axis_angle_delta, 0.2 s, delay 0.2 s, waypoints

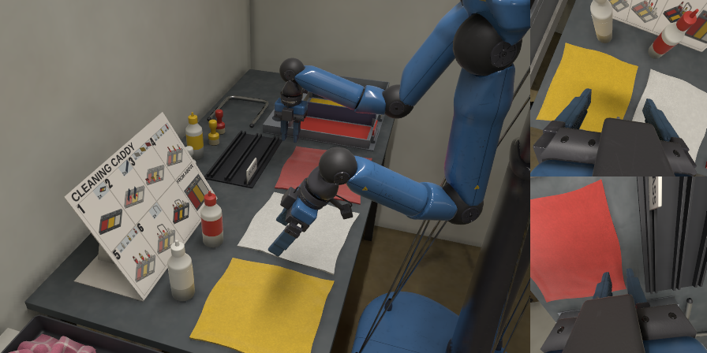R 551 -176 916, 0 0 -100, 100 0 0, 28. L 417 360 979, 50 7 -86, 14 -99 0, 94. Base. Camera 170 1178 1708, 27 -78 -56, -95 -33 0

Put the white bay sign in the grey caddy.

right position: 4.3 7.4 0.2; rotation: 0.55 -0.83 -0.02 0.3
left position: 0.0 0.0 0.0; rotation: 0.74 0.15 0.65 0.2
base: 0.0 0.0 0.0
